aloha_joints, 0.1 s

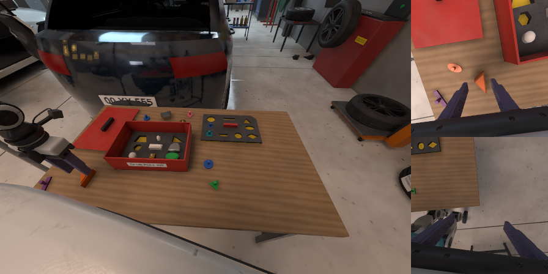R joints -7 114 33 110 -58 104 -148, 336 -380 333, 0 0 -100, 0 -100 0, 128. L joints 98 115 -107 117 83 -83 13, 236 535 61, 0 0 -100, 18 -98 0, 60. Torso joints 376. Base. Head 17 49. Camera 144 23 521, 62 19 -76, 30 -96 0
[1.707, 2.006, -1.862, 2.039, 1.446, -1.449, 0.229, 0.47, -0.123, 1.982, 0.579, 1.922, -1.020, 1.808, -2.576, 1.00, 0.376, 0.000, 0.000, 0.000, 0.300, 0.860]

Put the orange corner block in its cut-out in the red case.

[1.705, 2.006, -1.867, 2.041, 1.441, -1.442, 0.233, 0.47, -0.123, 1.982, 0.579, 1.922, -1.020, 1.808, -2.576, 1.00, 0.376, 0.000, 0.000, 0.000, 0.298, 0.860]
